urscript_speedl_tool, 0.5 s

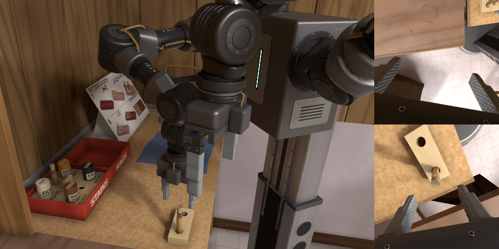R -7 532 662, 0 100 0, 91 1 -41, 66. L 50 264 408, 0 100 0, 52 0 86, 110. Base. Camera 683, 1 42 91, 100 -3 0

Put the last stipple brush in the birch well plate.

speedl(in_tool([0.002, 0.001, 0.003, 0.00, 0.00, 0.00]), a=5) # right
rq_move(117) # right
speedl(in_tool([0.000, 0.000, 0.000, 0.00, 0.00, 0.00]), a=5) # left
rq_move(0) # left
set_base([0.000, 0.000, 0.000])
